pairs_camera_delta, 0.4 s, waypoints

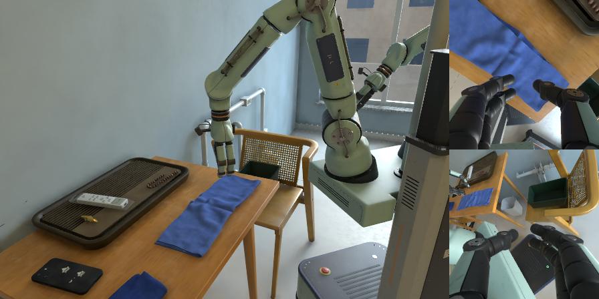R 535 -177 1392, -63 75 21, 38 6 92, 21, tips 0 -23 176, 15 21 178, -15 21 178. L -7 62 1126, 4 91 40, -25 -38 89, 34, tips 0 29 177, 15 -27 179, -15 -28 178. Camera 1384, -4 -91 -41

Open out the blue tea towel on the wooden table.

R: position x=+0 y=+0 z=+0 grip=+1 thumb thumb_x=+0 thumb_y=+0 thumb_z=+0 index index_x=+0 index_y=+0 index_z=+0 middle middle_x=+0 middle_y=+0 middle_z=+0 | L: position x=+30 y=-5 z=+50 rotation rx=+0.7 ry=+23.2 rz=+10.2 grip=-1 thumb thumb_x=+0 thumb_y=+0 thumb_z=+0 index index_x=+0 index_y=+0 index_z=+0 middle middle_x=+0 middle_y=+0 middle_z=+0
